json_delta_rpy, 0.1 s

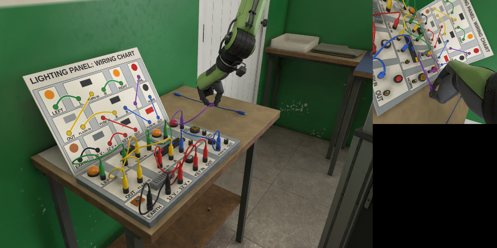R 134 -499 949, -32 -12 -94, 74 -65 -17, 0, tips 16 36 123, 16 57 125, 6 45 63, -10 43 56. Camera 685 184 1332, -49 -74 -47, -84 55 1

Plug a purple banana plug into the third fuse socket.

{"arm": {"position": {"x": 12.3, "y": 4.6, "z": -0.6}, "rotation": {"roll": 2.8, "pitch": -1.6, "yaw": 2.3}, "grip": 0.01}}
